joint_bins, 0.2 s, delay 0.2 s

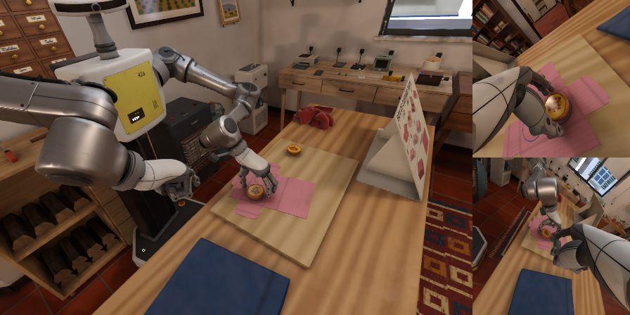R joints -48 133 45 107 152 -46 -57, 537 -334 217, 0 0 -100, 34 94 0, 0, tips 27 86 102, 31 118 131, 5 44 71, -11 41 63. L joints 66 22 -74 104 31 -92 92, 621 -73 37, 0 0 -100, -100 0 0, 76, tips 11 -5 134, 26 -97 136, 7 -97 135, -11 -44 69. Torso joints 731. Base. Camera 824 -561 581, -38 70 -61, 90 42 -8

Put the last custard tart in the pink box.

128 128 128 128 128 128 128 0 128 128 128 128 128 128 128 128 128 128 128 128 129 130 131 131 131 126 127 190 128 128 128 128 128 128 128 128 128 128 128 128 128 128 128 128
